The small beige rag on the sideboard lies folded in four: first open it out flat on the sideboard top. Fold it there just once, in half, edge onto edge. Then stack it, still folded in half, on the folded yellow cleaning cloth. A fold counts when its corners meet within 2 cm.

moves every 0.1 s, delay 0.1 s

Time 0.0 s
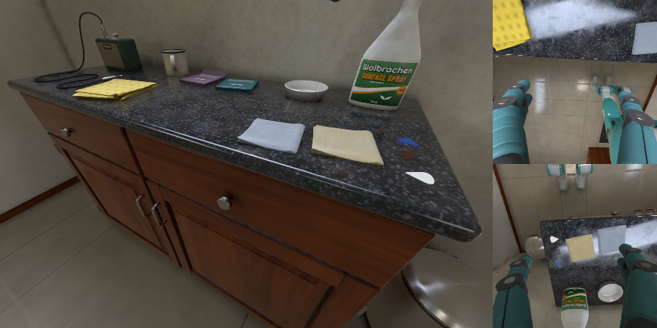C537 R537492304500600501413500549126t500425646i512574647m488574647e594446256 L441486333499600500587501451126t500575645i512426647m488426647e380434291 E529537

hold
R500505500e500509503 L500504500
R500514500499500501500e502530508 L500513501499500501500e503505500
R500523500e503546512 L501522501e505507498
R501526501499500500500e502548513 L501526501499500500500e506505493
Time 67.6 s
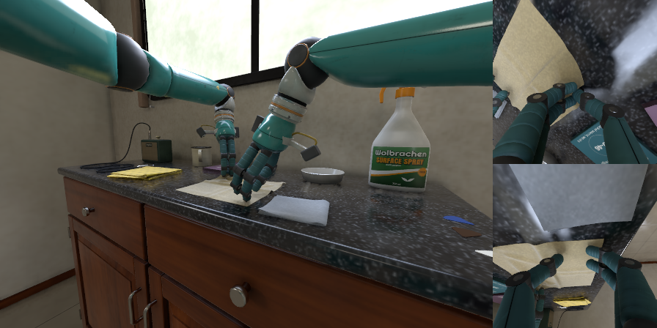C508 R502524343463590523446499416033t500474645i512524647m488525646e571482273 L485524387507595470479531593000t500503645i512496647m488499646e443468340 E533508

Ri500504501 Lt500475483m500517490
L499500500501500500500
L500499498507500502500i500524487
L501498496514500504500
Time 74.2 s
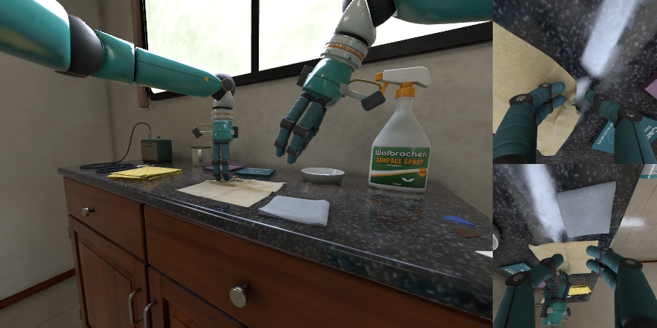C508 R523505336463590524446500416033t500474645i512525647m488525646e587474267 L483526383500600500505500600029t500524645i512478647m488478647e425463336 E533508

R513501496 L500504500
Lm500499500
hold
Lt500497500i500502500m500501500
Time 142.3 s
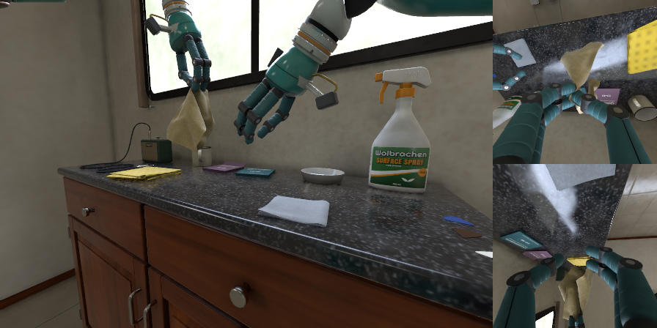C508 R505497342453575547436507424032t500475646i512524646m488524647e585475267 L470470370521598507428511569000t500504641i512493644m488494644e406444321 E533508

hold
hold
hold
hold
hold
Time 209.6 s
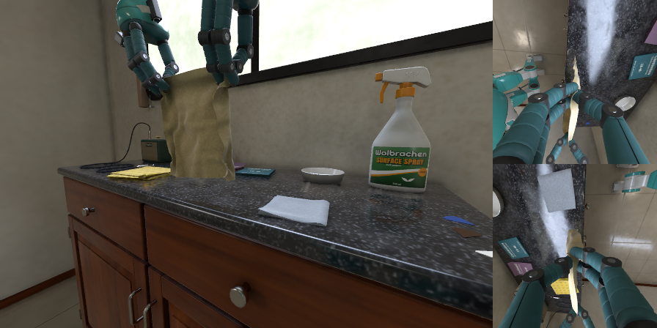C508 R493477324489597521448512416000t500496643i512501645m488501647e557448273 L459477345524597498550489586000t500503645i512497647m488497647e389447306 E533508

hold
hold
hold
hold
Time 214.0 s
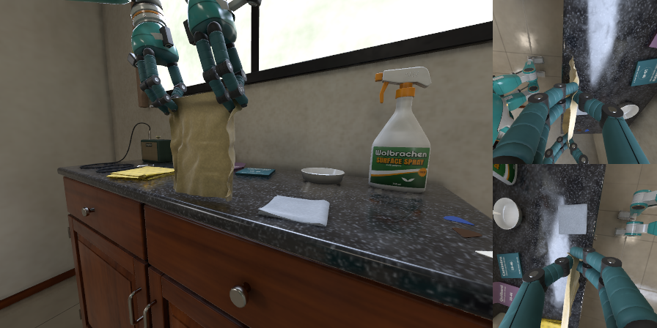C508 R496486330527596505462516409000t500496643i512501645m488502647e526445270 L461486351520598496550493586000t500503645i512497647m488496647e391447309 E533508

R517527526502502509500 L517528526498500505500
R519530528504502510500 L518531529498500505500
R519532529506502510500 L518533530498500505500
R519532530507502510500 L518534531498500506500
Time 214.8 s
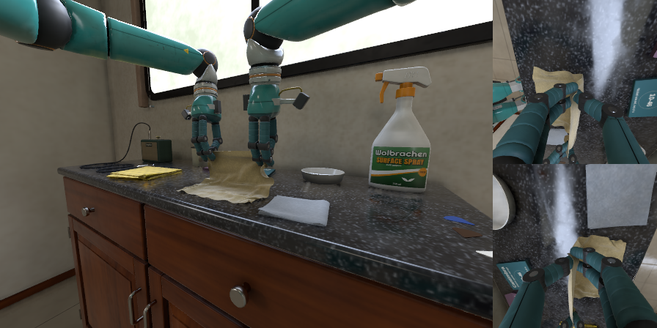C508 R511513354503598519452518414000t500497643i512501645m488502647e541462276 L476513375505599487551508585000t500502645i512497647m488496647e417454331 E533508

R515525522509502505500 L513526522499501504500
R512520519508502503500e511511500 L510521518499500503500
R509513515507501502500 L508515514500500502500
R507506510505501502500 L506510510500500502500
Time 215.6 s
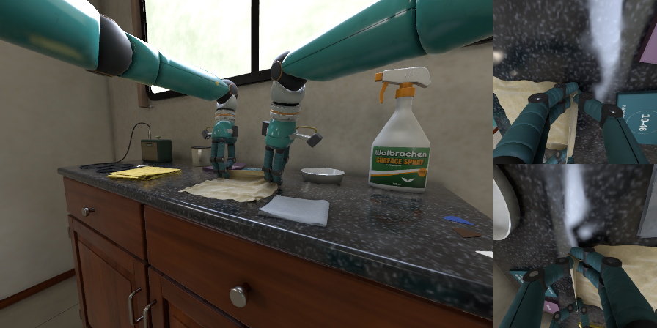C508 R518524365496594534448527419000t500497642i512501645m488502647e549471277 L483526387498599484552514584000t500502645i512497647m488496647e437462339 E533508

hold
hold
hold
R500499500
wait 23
R501499501t500519488i500482490m500479487 L500499501t500475483i500522487m500522487
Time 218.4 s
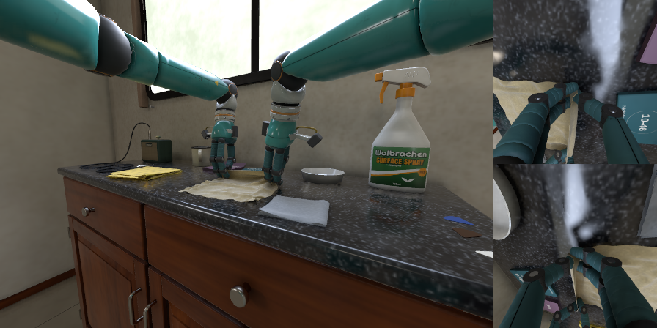C508 R518524365496594534448527419000t500497642i512501645m488502647e550471277 L483526387498599485551514585000t500502645i512497647m488496647e436462339 E533508

R501498502t500512494i500489494m500487492 L501499502t500483490i500515492m500515492
R502498503501500500500t500494501i500507500m500506498 L502499503t500503498i500497498m500497498
R502498504502500500500t500493503i500508501m500507499 L502499504t500505500i500497499m500497499
R503499504502500500500t500482504i500517502m500516500 L502499504t500515501i500488500m500488500
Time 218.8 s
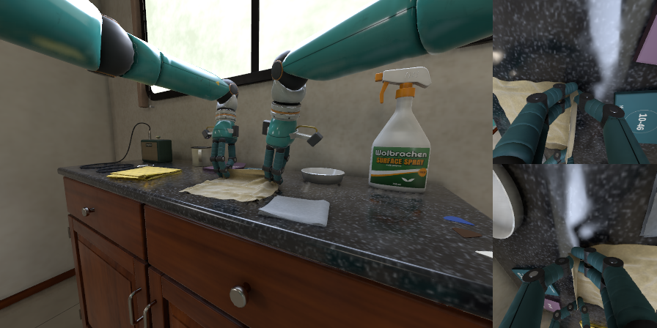C508 R519524366496594535448528419000t500496642i512504645m488505646e549471277 L484526388498599485551514585000t500503644i512495646m488495646e438462339 E533508

R502499503502500501500t500488503i500510501m500509500 L503499504t500511503i500492501m500493501
R502499504502500501500t500488501i500512500m500512500 L503500504t500514501i500487500m500488500
R503499505503500500500 L504500504t500510500i500490500m500490500
R502498505503500500500i500505500 L503499505
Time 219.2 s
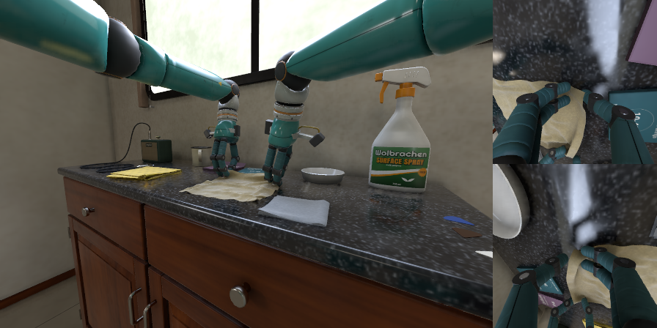C508 R520523368495592538448530420022t500480646i512519647m488518646e550471277 L485525389498599485551514585018t500519646i512484646m488484646e440462339 E533508

R503497505502500500500 L504497505501500500500t500502500i500497500m500497500
R503494506502500500500 L504494505502500500500t500501500i500498500m500498500
R502490505502500500500t500497500i500503500m500503501 L503491504504500500500t500503500i500497500m500497500
R500483502 L502484501506500499500
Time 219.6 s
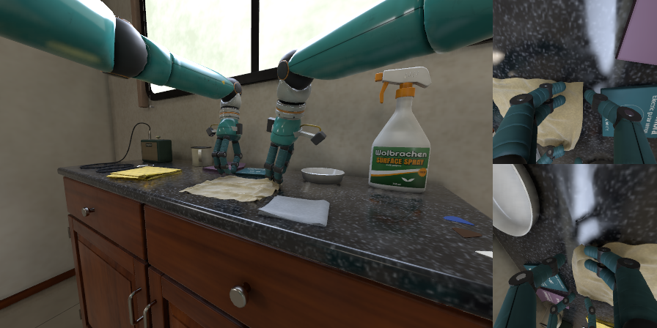C508 R521521370495591541448533421028t500477646i512522647m488522646e551470276 L486523392498599487551512585028t500523646i512478646m488478647e443462340 E533508

R497477499m500502500 L500476497507500499500t500502500
R492476491497500500500 L495473488508500499500
R487479483493500500500 L490476479507500499500
R482485474489500499500 L483482471504500499500
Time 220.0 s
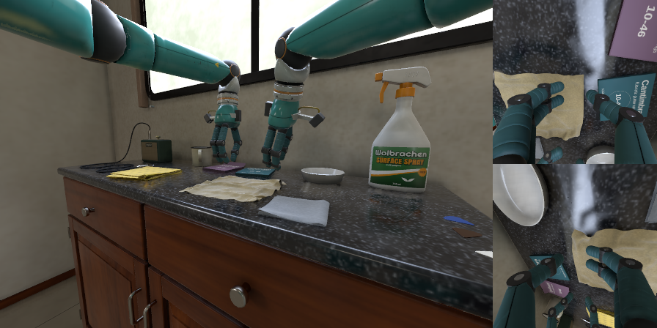C508 R519512368495592539448531421033t500474646i512525647m488524646e550466276 L485514389500600498552502586032t500526645i512476646m488476647e435457338 E533508

R479493468486500498500 L480488466501500500500
R479497467485500498500 L480494466
R482500470487500498500 L482499470
R487501478491500499500 L486502478
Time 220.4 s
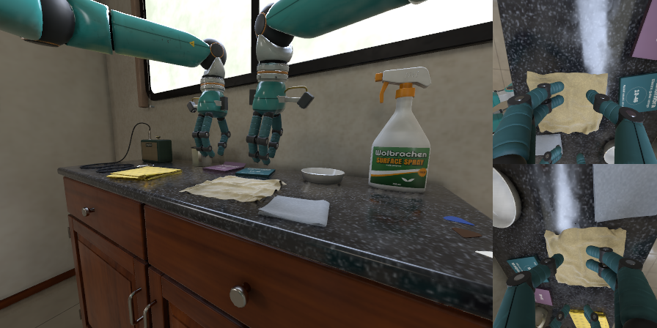C508 R510509354498598520448516416033t500474646i512525647m488524646e545462276 L477509374500600501552499586032t500526645i512476646m488476647e418452331 E533508

R493501487494500499500 L492502487
R497501494e498496498 L497501494
Le499495498
hold
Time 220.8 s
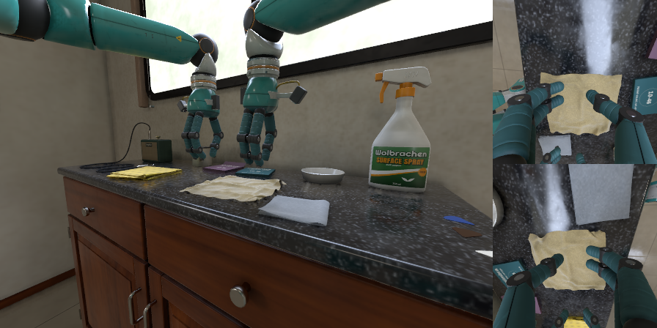C508 R507509349499599513448511415033t500474646i512525647m488524646e543461276 L474510369500600500551500586032t500526645i512476646m488476647e412451328 E533508

hold
hold
R502504503500499504500 L501504501500499500500
R504507506499498508500 L502508502499498500500
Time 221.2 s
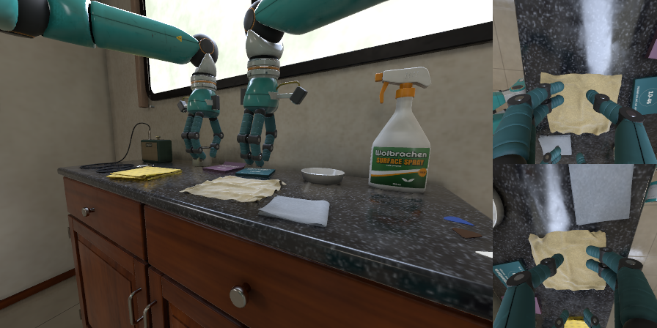C508 R507509349498599513449510415033t500474646i512525647m488524646e542460276 L474510369500600500551500586032t500526645i512476646m488476647e412450328 E533508

R506509507499497510500 L503510503499498500500
R506509507499497510500 L504509503500498500500
R506508506499497509500 L503509503500498501500
R505508506499497509500 L502509503499498501500
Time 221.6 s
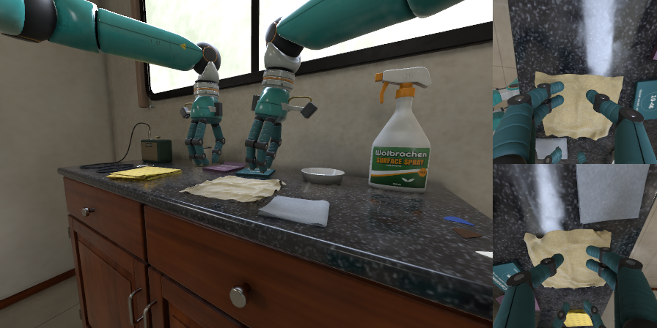C508 R509513352483598511451501413033t500474646i512525647m488524646e546464276 L475514370500600499549501587032t500526645i512476646m488476647e414452329 E533508

R506509507500498510500 L503509503499498500500
R505510507499498509500 L503510503500498500500
R504516504500498505500 L503517503
R499522500 L502523503500499500500
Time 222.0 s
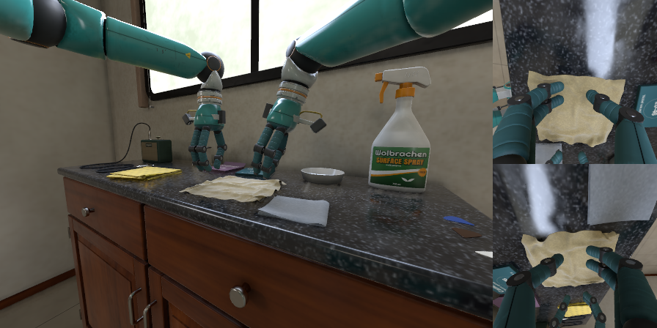C508 R511517354470595509455494411033t500474646i512525647m488524646e544467276 L477519372499600499546502589032t500526645i512476646m488476647e415453330 E533508

R501521500 L502520502
R500514501 L501513501
R499509500 L499509500
R499506500 L499507500
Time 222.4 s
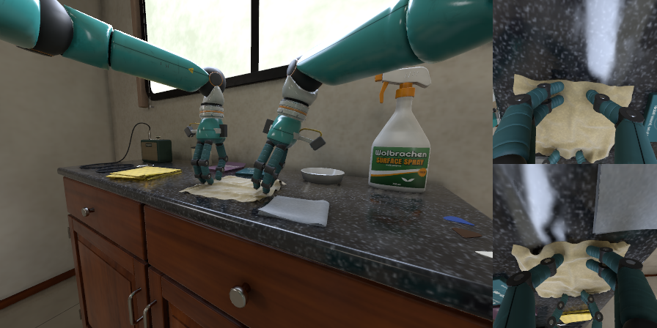C508 R511525355470595509455494411033t500474646i512525647m488524646e546472276 L477526372499600498546502589032t500526645i512476646m488476647e417456332 E533508

R501505500
hold
L500504500
hold
R501505500499500501500
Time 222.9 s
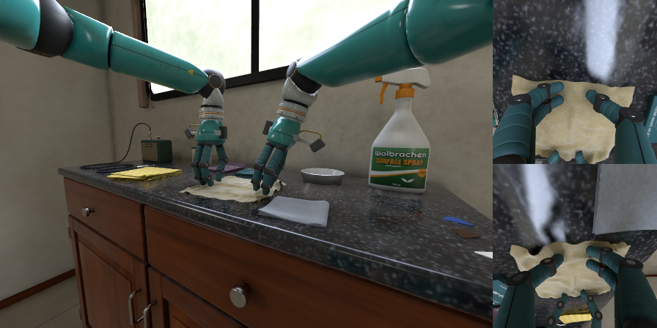C508 R511525355470595510455495411033t500474646i512524646m488524646e546472277 L477527373500600499545501589032t500525645i512476646m488476647e417456332 E533508

R501505499497500505500i500500501
R501505497496500508500t500503500i500498501m500497500 Lt500498500i500502500m500502500
R501506497497499506500t500509498i500495499m500494499 Lt500492498i500506499m500506499
R500506497t500518494i500488496m500488496 Lt500484495i500512497m500513497
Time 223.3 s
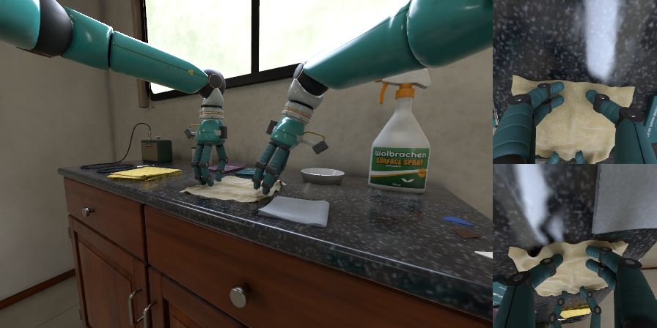C508 R511525355462592508456490411032t500474646i512524647m488523646e545472277 L477527373500600499545501589031t500525645i512476646m488476646e417456332 E533508

Rt500523491i500484494m500485495 Lt500479492i500516495m500517495
Rt500513495i500489497m500490497 Lt500488496i500511497m500511497
R501503500499501500500t500502501i500496500m500497500 Lt500497501i500504500m500504500
Rt500495504i500501502m500502502 Lt500504504i500499502m500499502
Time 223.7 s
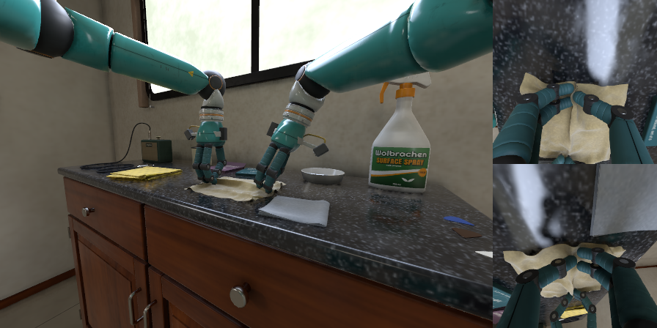C508 R511526354461592506457488411000t500495638i512511642m488509642e545473276 L477528372499600498546502589000t500506639i512491642m488491642e417456332 E533508

Rt500494504i500503503m500503503 L500500500t500505503i500498502m500498502
R501502501m500503502 Lt500504502i500498502m500497502
Rt500496502i500504503m500503501 Lt500505502i500496502m500496502
Rt500493502i500506503m500505501 Lt500508503i500493502m500493502
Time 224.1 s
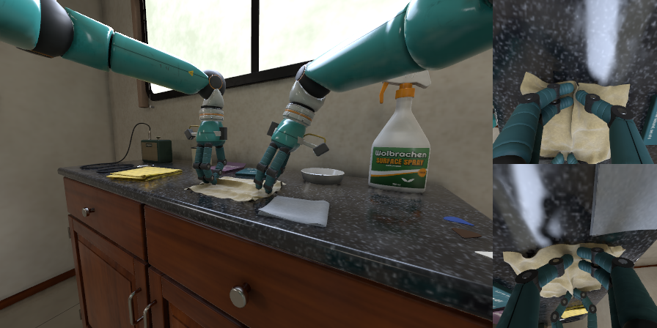C508 R511526354461592506456487411006t500489643i512511643m488512645e544473276 L477527373499600498546502589002t500510642i512490644m488490644e417456332 E533508

Rt500492502i500508503m500506501 Lt500509503i500491502m500491502
Rt500492502i500509503m500505501 Lt500509503i500492502m500492502
Rt500492503i500509503m500503501 Lt500508503i500493502m500493502
Rt500496503i500504503m500499501 Lt500504502i500497501m500497501
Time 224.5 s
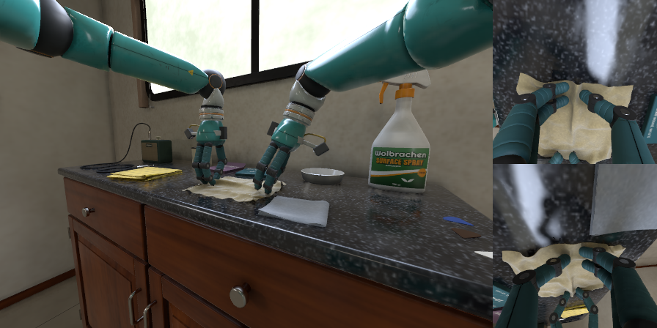C508 R511526354461592506457488411015t500485644i512515645m488518646e544472277 L477527373499600499546502589016t500516644i512483646m488483646e417456332 E533508

Rt500502500i500499501m500496499 Lt500497499i500503499m500503499
Rt500510497i500492498m500490497 Lt500491497i500508498m500508498
Rt500514494i500488496m500488495 Lt500487495i500511497m500511497
Rt500513494i500487496m500489496 Lt500487494i500511496m500511496
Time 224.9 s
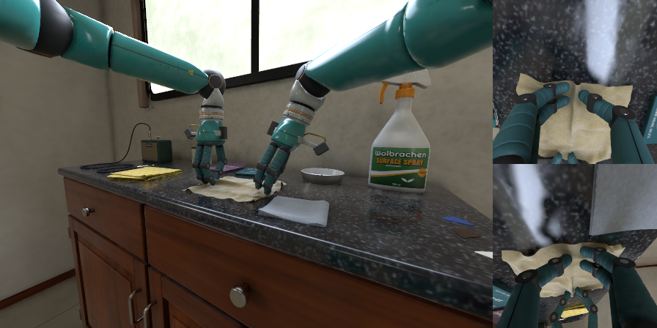C508 R511526354461592506457487411006t500490643i512514645m488512645e544472277 L477527373499600499546502589008t500511643i512486645m488487645e417456332 E533508

Rt500512495i500487496m500490497 Lt500484493i500513495m500514495
Rt500504499i500493499m500495499 Lt500487493i500512495m500512495
Rt500509496i500490497m500491497 Lt500485492i500513495m500514494
Rt500508496m500492497 Lm500514494
Rt500507497i500492498m500493498 Lt500486493i500512495m500513495
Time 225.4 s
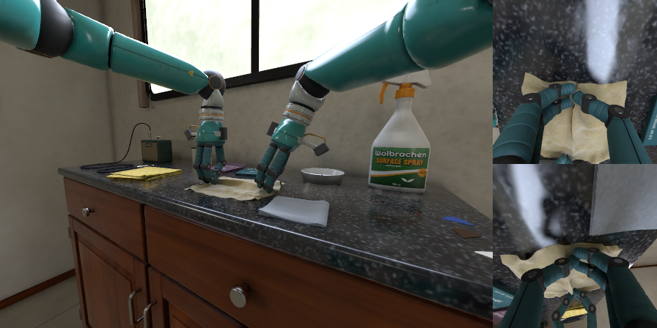C508 R511526354461592506457487411000t500499640i512505643m488505643e544473277 L477527372499600498546502589000t500504641i512493643m488493644e417456332 E533508

Rt500504499i500495499m500496499 Lt500485492i500513494m500514494
Rt500511495i500489496m500490496 Lt500484491i500514494m500515493
Rt500515491i500486494m500487493 Lt500483490i500515493m500516492
Rt500516490i500485493m500486493
Rt500515491i500485493m500486493
Ri500485493
hold
Rm500486493
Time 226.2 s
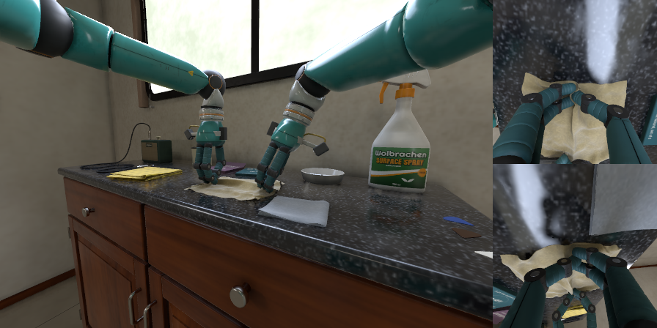C508 R511526354461592506457487411000t500501640i512504643m488504643e544472277 L477527372499600498546502589000t500504641i512493644m488493644e417456332 E533508

hold
R500498503504501498500 L500497500501500500500
R500493504508501497500i500484493 L500492500502500499500
R502484503508502494500t500515491m500486493 L502483502502500499500
R502474504507502487500 L503473505502500499500
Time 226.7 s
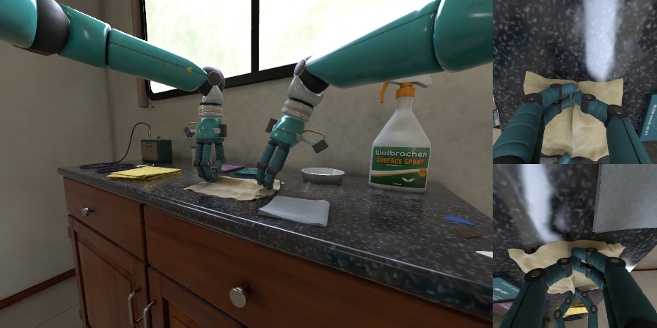C508 R511524355465593513455495411000t500501640i512503644m488503643e553474276 L477525372500600500545500589000t500504641i512493644m488493644e416455331 E533508

R501471507507502485500t500516490i500485492m500485493 L503471508502500498500
R502478508506502487500 L503477509503500498500
R504483508506502489500t500514491i500486493m500487493 L505482508503500499500
R504484508506502490500t500508495i500491496m500492496 L505484508503500499500
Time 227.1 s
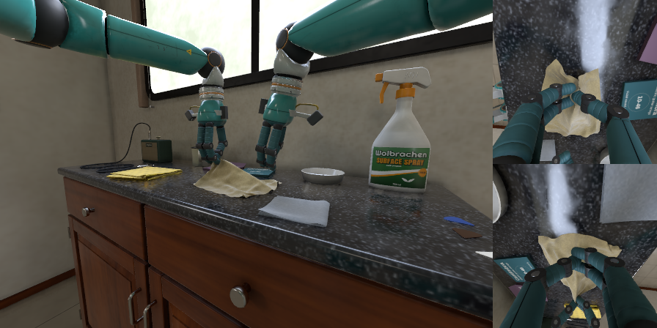C508 R513513358485596523453513413000t500501641i512503644m488503644e551467276 L479514376502600504545495589000t500504641i512493644m488493644e416453331 E533508

R504484510507501490500t500502499i500496499m500497499 L505484510503500498500
R506485513509501489500t500497502i500501501m500502501 L507484513505500498500
R505488511508501492500t500494503i500503502m500504502 L506488512504500498500
R503495506504501496500t500495502 L503495506502500499500
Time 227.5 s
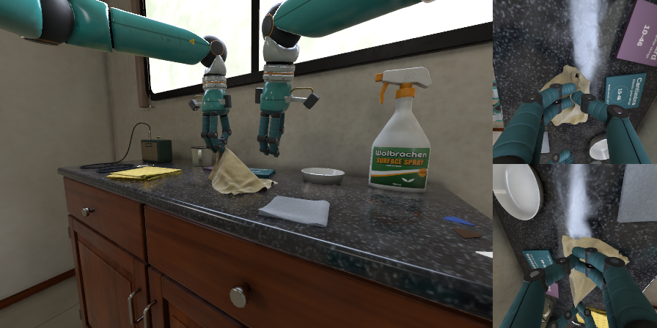C508 R516506363500594534455531416000t500498642i512504645m488505645e547461276 L482507381505599510545489588000t500504641i512493644m488493644e418452331 E533508

L501499501
R500500500i500501500
Rt500509495i500493496m500493496 L500500500
Rt500519489i500485492m500485492
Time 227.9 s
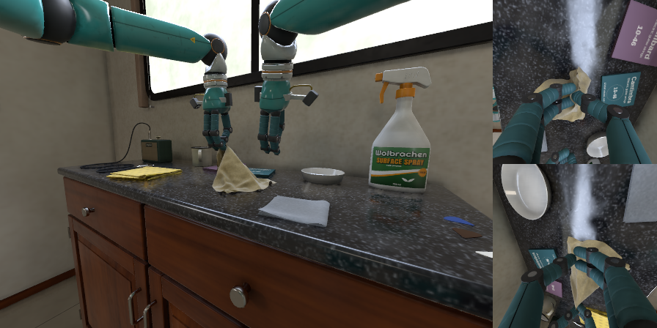C508 R516505364502593536455533417000t500494644i512506646m488507646e547461276 L482506382505599511545488588000t500504641i512493644m488493644e419451331 E533508

Rt500522486i500482490m500482490
Rt500514492i500488494m500488494
Rt500507496i500493497m500494497
Rt500501500i500498500m500499500
Rt500495502i500503501m500504502
R499501500500501501500t500494502i500504501m500504502
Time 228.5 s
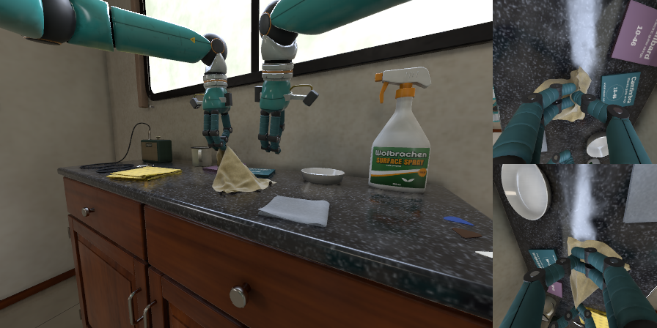C508 R516505364502593536455533417000t500498642i512503645m488504644e547461276 L482506382505599511545488588000t500504641i512493644m488493644e419451331 E533508

R495505499499504503500t500491502i500508501m500507501
R491508498498508505500t500484503i500515502m500514502
R488509498498510505500t500481502i500518501m500517501
R488510497498510506500m500514500
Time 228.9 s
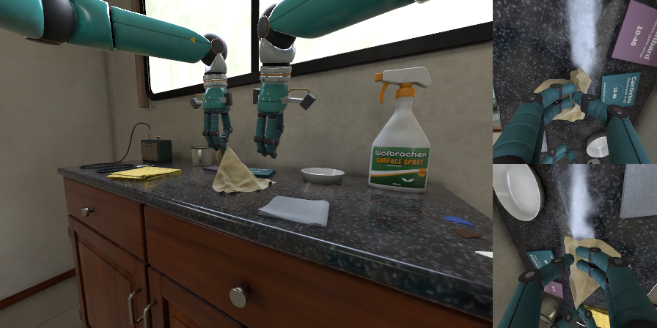C508 R514507363501594535448530420007t500488645i512512647m488512646e545462276 L482506382505599511545488588000t500504641i512493644m488493644e419451331 E533508

R488510497498510506500m500508500
R488510497498509506500m500503500
R488509498497509506500i500501500 L500501500
R489509498497510506500i500499500 L500502499
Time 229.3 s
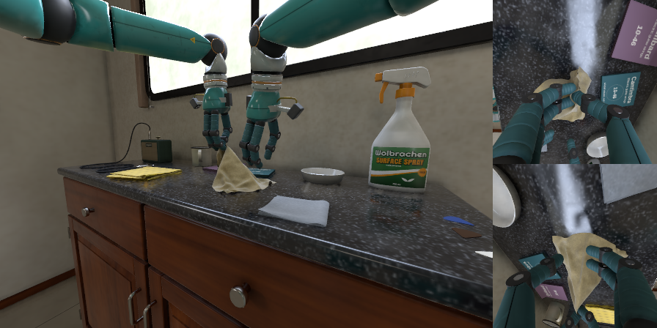C508 R508511362497595532435522428034t500474646i512525647m488525647e541464276 L482506382505599511545488588000t500504641i512493644m488493644e419451331 E533508

R488510497498510506500t500501500 L500502499
R490511497498509505500 L500502499
R494516498498506503500 L500503499
R497521500 L500503499
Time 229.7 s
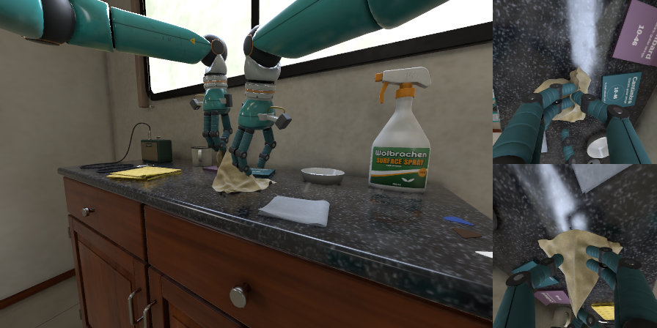C508 R504516361493596529423513438033t500474646i512524647m488525647e537466276 L482507381505599511545488588000t500504641i512493644m488493644e418452331 E533508

R499519500 L500503499
R501514500 L500502498
R501509500 L500502498
R500506500 L500502499
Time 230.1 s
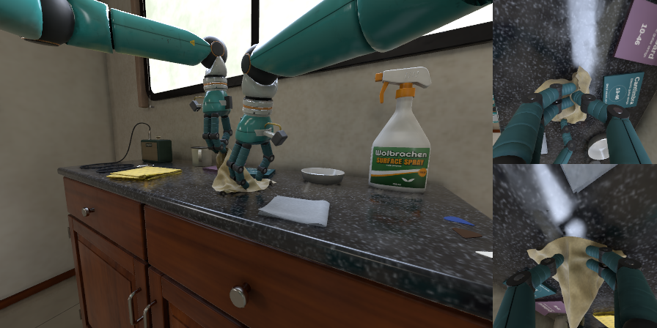C508 R503524361493596528422512439033t500475646i512524647m488525647e536471276 L482508381505599511545488588000t500504641i512493644m488493644e418452331 E533508

R499504497498499500500i500501500 L499503497500501500500
R500504494497497499500 L498503494499502500500
R499503490495496497500i500504501 L497504491499503501500
R499503486494495497500 L496505488499504501500
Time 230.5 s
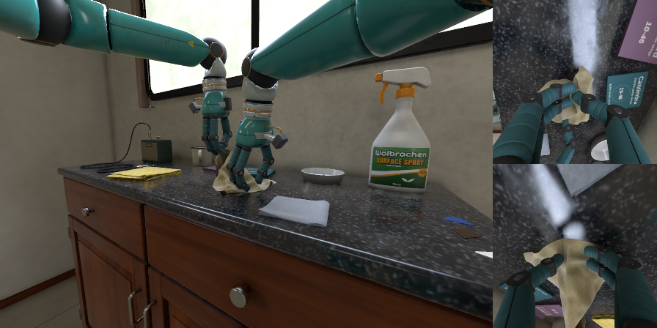C508 R503525359493596526423511437031t500475646i512521645m488525647e536471276 L481509379505599510547488588000t500504641i512493644m488493644e417452331 E533508

R497503484493494497500i500506502e500497499 L495506486499505501500
R498503483493494497500i500507502 L495506486498505501500e492497495
R498503483492494497500i500508503 L495506485498505501500
R498503483492494497500i500508503 L495506485499505501500
